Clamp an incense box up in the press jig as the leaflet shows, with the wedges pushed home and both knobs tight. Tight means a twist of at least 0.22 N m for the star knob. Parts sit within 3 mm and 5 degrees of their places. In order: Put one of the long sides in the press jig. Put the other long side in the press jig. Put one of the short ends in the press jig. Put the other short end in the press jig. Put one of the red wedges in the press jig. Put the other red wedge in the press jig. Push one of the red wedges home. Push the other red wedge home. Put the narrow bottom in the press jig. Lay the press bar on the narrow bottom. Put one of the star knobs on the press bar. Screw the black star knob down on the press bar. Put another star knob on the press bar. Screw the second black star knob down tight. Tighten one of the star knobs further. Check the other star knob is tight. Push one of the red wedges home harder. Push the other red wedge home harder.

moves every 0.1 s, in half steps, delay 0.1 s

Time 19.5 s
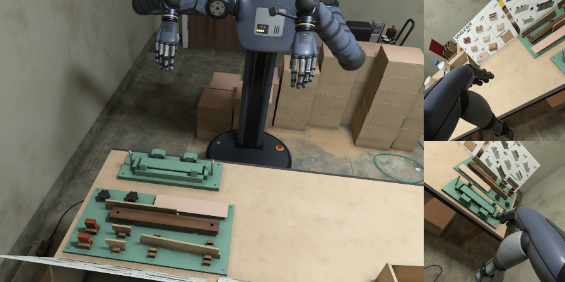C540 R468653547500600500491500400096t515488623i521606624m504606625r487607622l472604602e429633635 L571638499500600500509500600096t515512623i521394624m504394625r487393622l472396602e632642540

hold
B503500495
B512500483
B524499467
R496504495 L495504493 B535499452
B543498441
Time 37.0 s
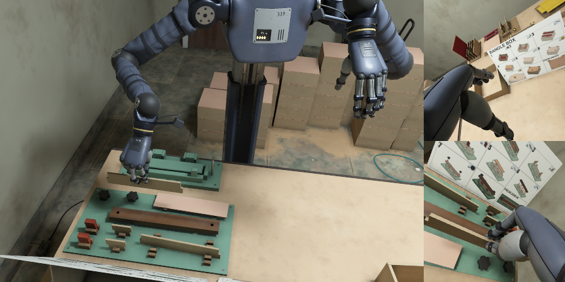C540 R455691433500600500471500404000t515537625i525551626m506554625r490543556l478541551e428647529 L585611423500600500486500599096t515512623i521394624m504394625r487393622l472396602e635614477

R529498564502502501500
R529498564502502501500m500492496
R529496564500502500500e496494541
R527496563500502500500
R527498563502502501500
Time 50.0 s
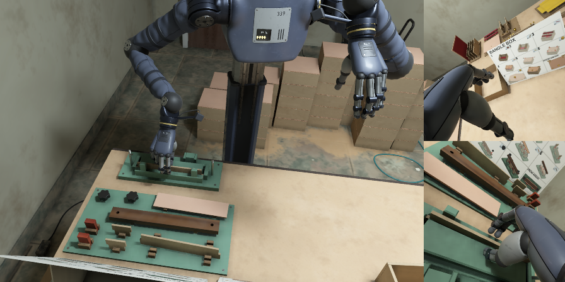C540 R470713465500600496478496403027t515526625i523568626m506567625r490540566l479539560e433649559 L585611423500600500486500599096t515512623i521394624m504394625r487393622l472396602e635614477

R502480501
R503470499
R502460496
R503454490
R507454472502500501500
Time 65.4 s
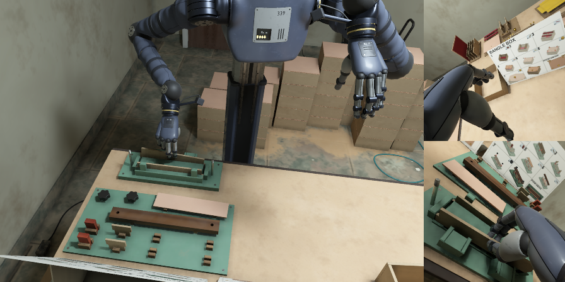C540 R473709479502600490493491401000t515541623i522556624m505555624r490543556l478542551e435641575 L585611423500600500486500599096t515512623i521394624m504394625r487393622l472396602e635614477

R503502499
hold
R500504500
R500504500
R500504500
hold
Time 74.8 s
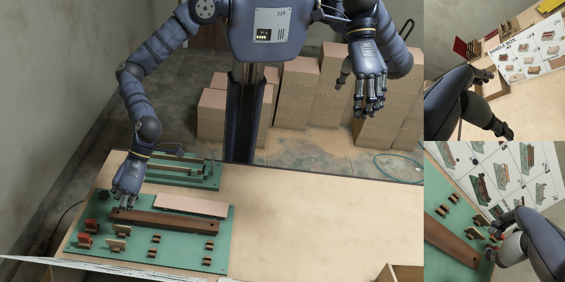C540 R446697411467594504488500401026t515526624i524567625m507567625r490540566l478539560e437649509 L585611423500600500486500599096t515512623i521394624m504394625r487393622l472396602e635614477

R490532472
R493534484499500502500
R495528493
R501520498
R500510500
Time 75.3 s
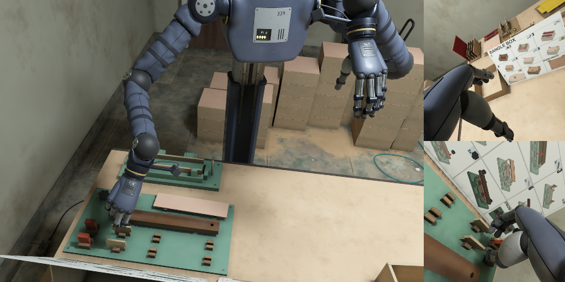C540 R443704403464593505487501401026t515526624i524567625m507567625r490540566l478539560e443652503 L585611423500600500486500599096t515512623i521394624m504394625r487393622l472396602e635614477

hold
R499502502
hold
hold
hold
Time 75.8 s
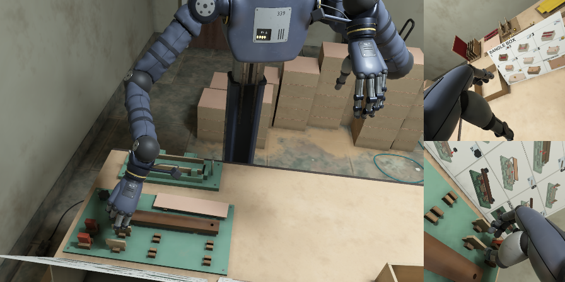C540 R443706403463593505487500401026t515526624i524567625m507567625r490540566l478539560e443653503 L585611423500600500486500599096t515512623i521394624m504394625r487393622l472396602e635614477

Rt500495501i499507502m499496497
Rt500483503i497520503m498483485
Rt500470501i495530501m499477467
Rt500468498i495530497m501482456
Rt501477496i494520495m501492469
Ri496509497m501500483
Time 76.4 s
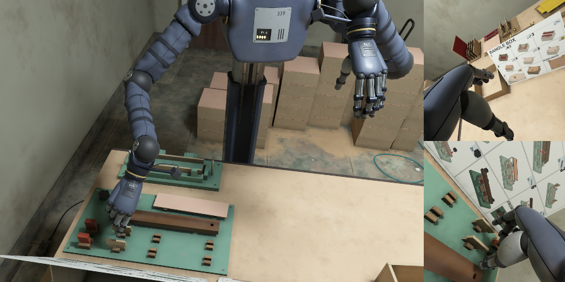C540 R443706403463593505487500401055t514500626i520596627m505544593r490540566l478539560e443653503 L585611423500600500486500599096t515512623i521394624m504394625r487393622l472396602e635614477

Rm500501494
hold
Rm500500498
Rt500509501i500495501
R502502501t500517501i500489501
R502506501i500489501
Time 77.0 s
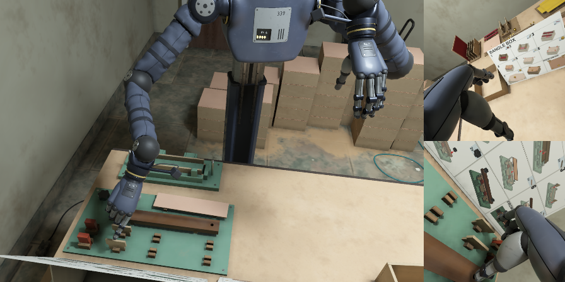C540 R443706404463593505487500401069t515489623i516604624m506544575r490540566l478539560e443653503 L585611423500600500486500599096t515512623i521394624m504394625r487393622l472396602e635614477

R500506500t499513500i499487500
R499506502t499514500i499487500
R500506500499500502500t500515500i500487500
R502508501t500514500i500487500
R502506501t500510500i500488500
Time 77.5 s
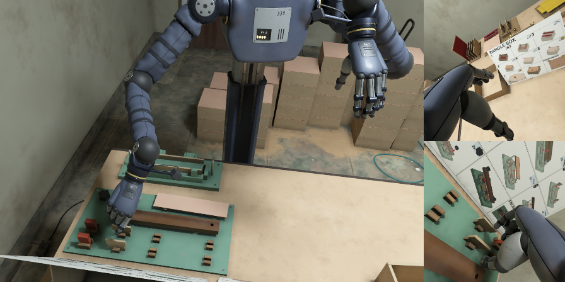C540 R443707404463593505487500401034t515514624i515583625m506544574r490540566l478539560e444653503 L585611423500600500486500599096t515512623i521394624m504394625r487393622l472396602e635614477

R500508500t500508500i500488500
R500510500t500507500i500489500
R502512501t501505499i501493499m500500499r500500499l500500499
R499514502t501501500i500497500m500501500r501500500l501500500
R499516502t501504499i501494499m500500499
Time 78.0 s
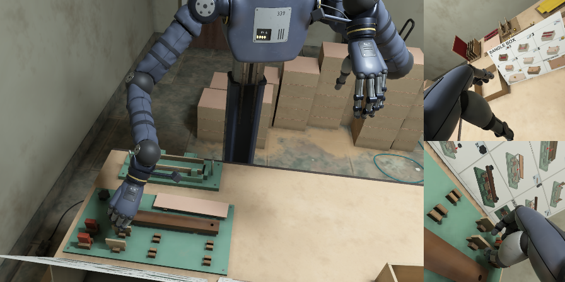C540 R443710404463593505487500401013t515527624i515567625m506543574r490540566l478539560e444654503 L585611423500600500486500599096t515512623i521394624m504394625r487393622l472396602e635614477

R500516500t501514496i502485496m500500498r500500498l500501498
R500514500t500502500i500497500m500499500r499500500l500501500
R499510502t501510497i501491497m500500499r499500498l500500498
R499508502t499493503i498510503m500500502r500500501l500499501
R500506500t499494502
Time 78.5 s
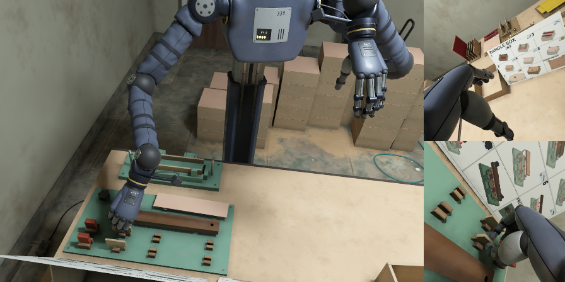C540 R443714404463593505487500401001t516534623i516558624m506543573r490540565l479540559e446656503 L585611423500600500486500599096t515512623i521394624m504394625r487393622l472396602e635614477

R500506500
Rr500500501
Rt500499500i500501500
hold
hold
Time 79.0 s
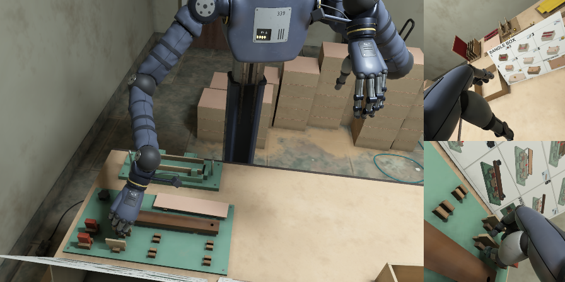C540 R443715404463593505487500401011t515528624i515565626m506544575r490540566l479539559e446656503 L585611423500600500486500599096t515512623i521394624m504394625r487393622l472396602e635614477

R502500501t500506500i500494500
R504502500t500505500
Rt500505500
Rt501504499i501495499m500500499
Rt501510497i502490497m500500497r500500498l500501498
Rt500501499i500497499m500500499r500500499l501500500
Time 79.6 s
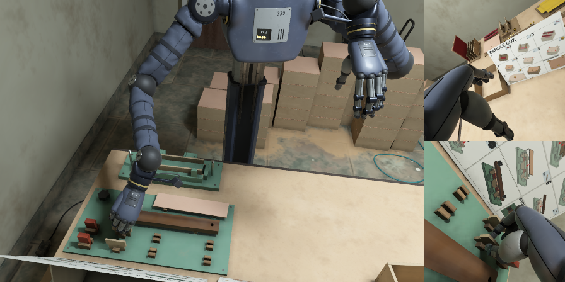C540 R443716404463593505487500401002t515534624i516559626m506544574r490540566l479539559e446656503 L585611423500600500486500599096t515512623i521394624m504394625r487393622l472396602e635614477

Rt500506498i501493498m500500499r500500499l500500499
Rt501513495i502486494m500500497r500500497l500501498
Rt502519493i503481492l501500497
Ri503483492m500500497l501501497
Ri502483492m500500497r500500497l501501498
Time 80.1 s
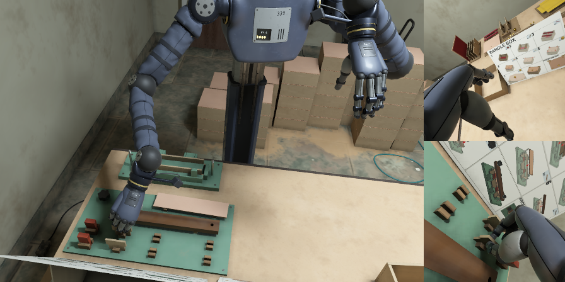C540 R443716404463593505487500401000t516538623i518554624m506544570r490540563l479540557e446656503 L585611423500600500486500599096t515512623i521394624m504394625r487393622l472396602e635614477

Rt501518493i495483492m500500497l500500498
Rt502519492i495483491m500500497r500500497l500500498
Rm500500497r500501497l500500498
Rt505517493i498484492m500500497l500501498
Rt506513495i501488495m500500497r500501498l500501498
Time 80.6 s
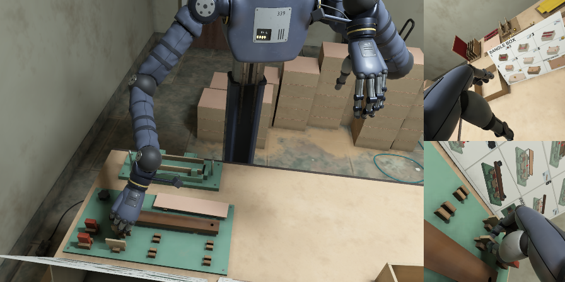C540 R443716404463593505487500401000t513539623i517553624m506544566r490540559l479540553e446656503 L585611423500600500486500599096t515512623i521394624m504394625r487393622l472396602e635614477

Rt507511496i502490496m500501498r500501498
Rt506510497i501492497l500501499
Rt505509498i501493498m500501499r500501499
Rt503508498i501494498r499501499
hold
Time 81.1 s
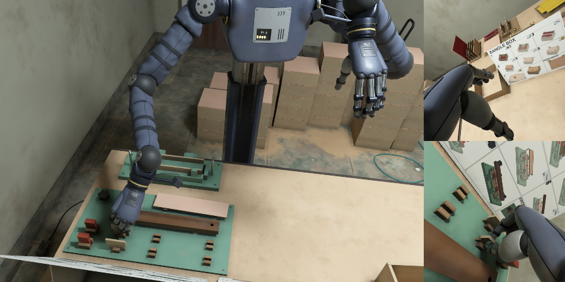C540 R443715404463593505487500401000t517538623i516554624m507545563r490542556l478542551e446656503 L585611423500600500486500599096t515512623i521394624m504394625r487393622l472396602e635614477

Rt501506498i501494498
R502496501r500501500
R502492501
R500488500
R501486498
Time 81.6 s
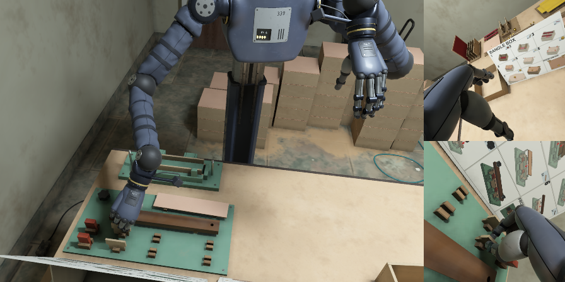C540 R443714404463593505487500401000t517538624i516554625m507545563r490543556l478542551e446656503 L585611423500600500486500599096t515512623i521394624m504394625r487393622l472396602e635614477

R501482498
R500480500
R500486500t500507498
R500492500
R499490502
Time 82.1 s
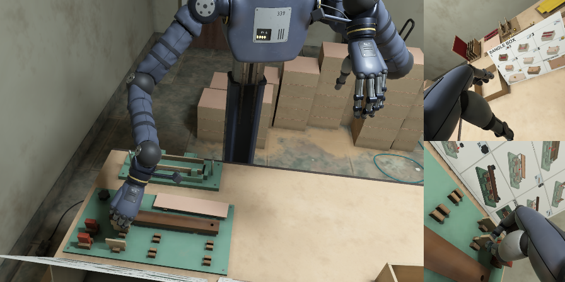C540 R444711404463593505487500401000t517538624i516554625m507545563r490543556l478542551e445655503 L585611423500600500486500599096t515512623i521394624m504394625r487393622l472396602e635614477

R501484503
R502480501
R500476500500498500500
R500470500500494500500
R502464501502492501500e479478500
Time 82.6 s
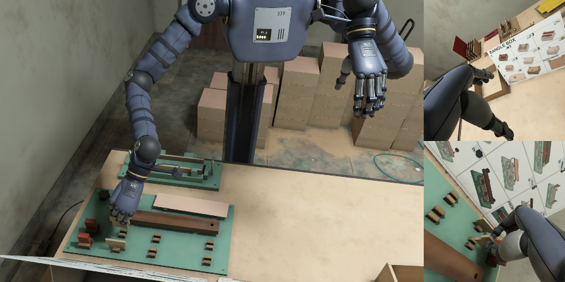C540 R443705404463593504488500401000t516538624i516555625m507545563r490543556l478542551e443654503 L585611423500600500486500599096t515512623i521394624m504394625r487393622l472396602e635614477

R504460505503488499500
R510456508501484498500
R517460519501482498500
R524466531500478500500
R533482543500474500500
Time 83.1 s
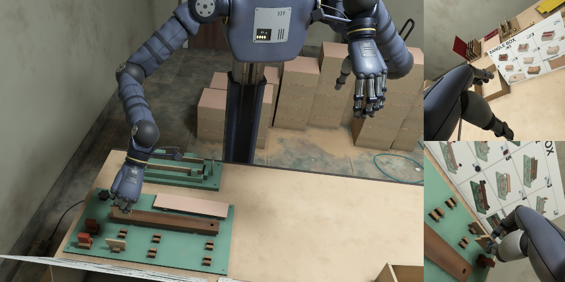C540 R447695407463593500502501400000t516538624i516555625m507545563r490543556l478542551e437648506 L585611423500600500486500599096t515512623i521394624m504394625r487393622l472396602e635614477

R540492552501472498500
R543496554503470499500
R543498551503468499500
R543500551501466498500
R540500552501464498500
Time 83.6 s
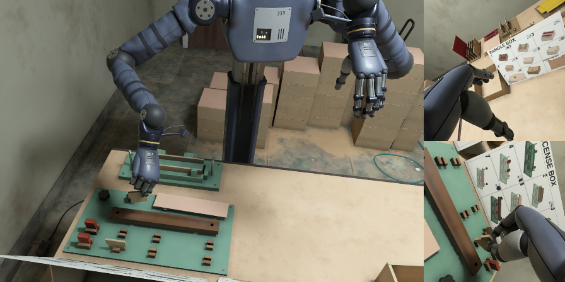C540 R458693420464593490531501405000t516538624i516555625m507545563r490543556l478542551e428641516 L585611423500600500486500599096t515512623i521394624m504394625r487393622l472396602e635614477

R540500552503466499500
R541500550503466499500
R543500551502466496500t499506498i501493498
R542500553502466496500
R542500553503464499500
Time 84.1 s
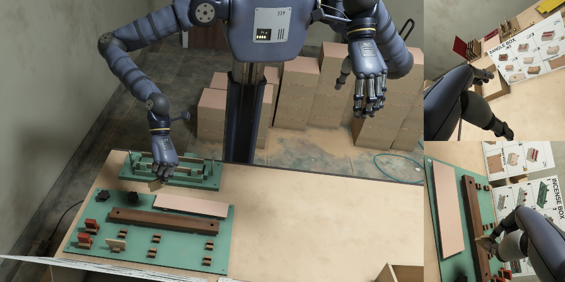C540 R470693433470593480560502420000t516538624i516555625m507545563r490543556l478542551e421630523 L585611423500600500486500599096t515512623i521394624m504394625r487393622l472396602e635614477

R542498553503464499500
R540498552501466498500
R540500552501466498500
R543502551503466499500
R543502551503466499500
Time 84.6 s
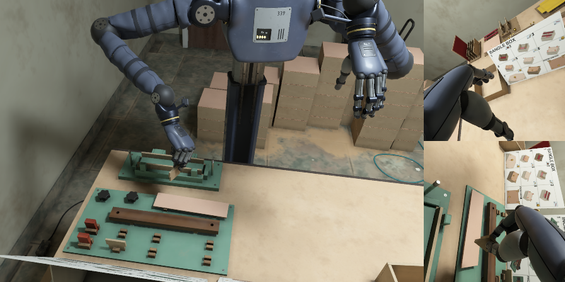C540 R481693447479594472583502444000t515538624i516554625m507545563r490543556l478542551e417619524 L585611423500600500486500599096t515512623i521394624m504394625r487393622l472396602e635614477

R542500553501466498500
R538498551501468498500
R537498548501472498500
R535500544503474499500
R531502542503476499500
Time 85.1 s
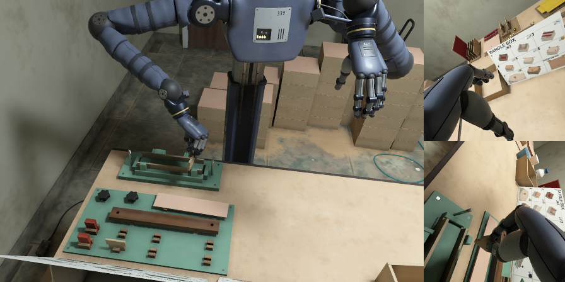C540 R493693461488594468595502470000t515538624i516554625m507545563r490543556l478542551e416614524 L585611423500600500486500599096t515512623i521394624m504394625r487393622l472396602e635614477

R530504537501480498500
R527510533500484500500
R524514527500488500500
R514518519501490498500
R508520514
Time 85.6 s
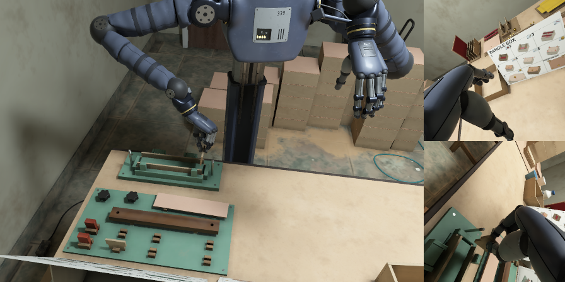C540 R500695469494594467599502486000t515538624i516554625m507545563r490543556l478542551e417617524 L585611423500600500486500599096t515512623i521394624m504394625r487393622l472396602e635614477

R503518506500498500500
R503516504
R502512501
R502508501
hold
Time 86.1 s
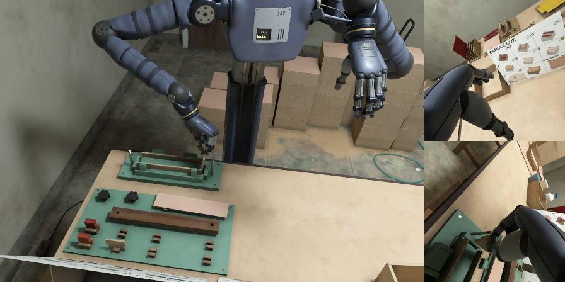C540 R501699471494594467599502488000t515538624i516554625m507545563r490543556l478542551e417621525 L585611423500600500486500599096t515512623i521394624m504394625r487393622l472396602e635614477

hold
hold
R500500500501500498500
R499502502500500496500
R496506503500502491500
R495508504499502490500
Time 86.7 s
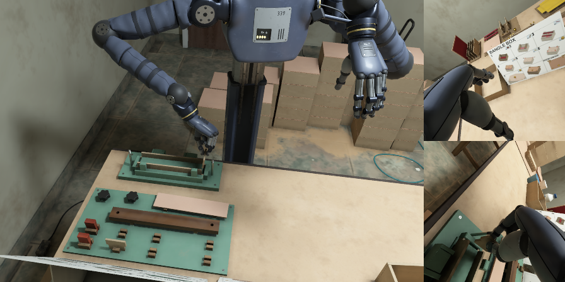C540 R501700471497595468599499488000t515538624i516554625m507545563r490543556l478542551e417621525 L585611423500600500486500599096t515512623i521394624m504394625r487393622l472396602e635614477

R496508503499502490500
R498510504499502493500
R497512501500502496500
R499512502
R502512501501500498500
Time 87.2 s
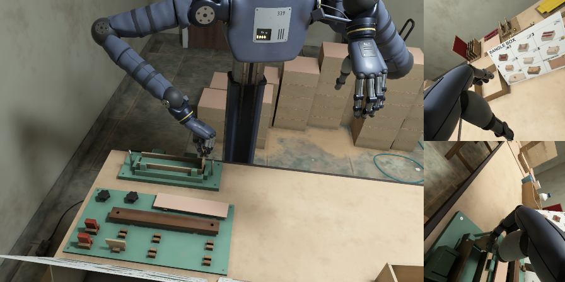C540 R500703472503594467599492486000t515538624i516554625m507545563r490543556l478542551e417619526 L585611423500600500486500599096t515512623i521394624m504394625r487393622l472396602e635614477

R502512501
R501508498
R500506500
hold
hold
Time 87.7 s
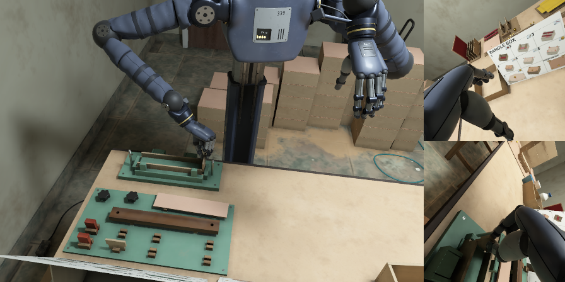C540 R501705472503595468599492486000t515538624i516554625m507545563r490543556l478542551e417622526 L585611423500600500486500599096t515512623i521394624m504394625r487393622l472396602e635614477

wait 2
R500502500
R500504500
R502504501
hold
R500502500
R500504500
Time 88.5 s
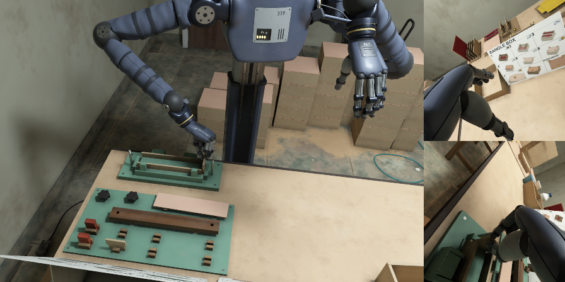C540 R501706472503595468599492486000t515538624i516554625m507545563r490543556l478542551e418622526 L585611423500600500486500599096t515512623i521394624m504394625r487393622l472396602e635614477

R500504500t501506498
R500504500
R500504500
hold
R500502500
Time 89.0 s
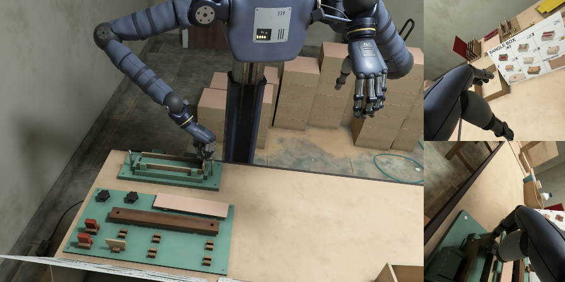C540 R501707472503595468599492486000t515538624i516554625m507545563r490543556l478542551e418623526 L585611423500600500486500599096t515512623i521394624m504394625r487393622l472396602e635614477

R500504500
R500504500
R500504500
R502506501
R502506501
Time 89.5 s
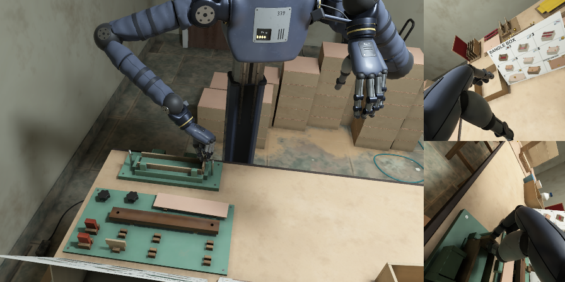C540 R501708472503595468599492486000t515538624i516554625m507545563r490543556l478542551e418624526 L585611423500600500486500599096t515512623i521394624m504394625r487393622l472396602e635614477

R500506500
R500504500
R500502500
hold
hold
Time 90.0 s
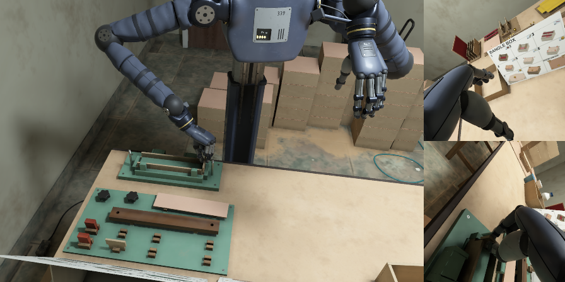C540 R501710472503595468599492486000t515538624i516554625m507545563r490543556l478542551e418625526 L585611423500600500486500599096t515512623i521394624m504394625r487393622l472396602e635614477

hold
R500502500
R500506500
R500508500
R500508500
R500508500
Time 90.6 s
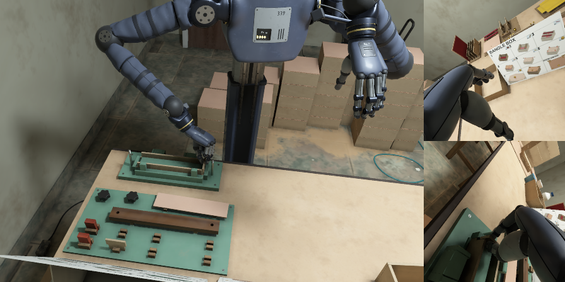C540 R501711472503595468599492486000t515538624i516554625m507545563r490543556l478542551e419626526 L585611423500600500486500599096t515512623i521394624m504394625r487393622l472396602e635614477

R500508500
R500506500
R500504500
R500504500
R500504500
